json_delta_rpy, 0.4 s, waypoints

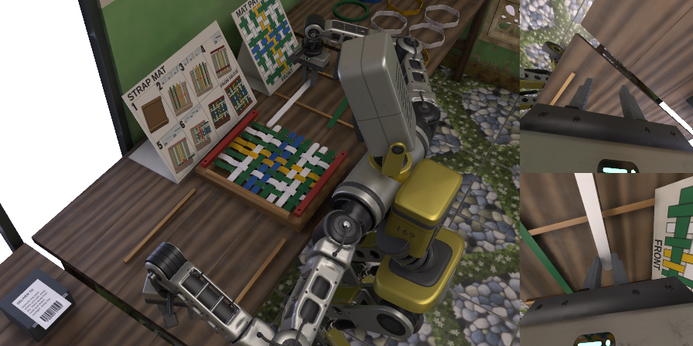R 470 -358 55, 0 0 -100, 100 3 0, 18. L 257 537 106, 0 0 -100, 88 48 0, 50. Base. Camera -202 878 1206, 38 -53 -76, -82 -58 0

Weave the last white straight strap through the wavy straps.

{"right": {"position": {"x": -1.4, "y": 6.7, "z": -1.2}, "grip": 0.13}}
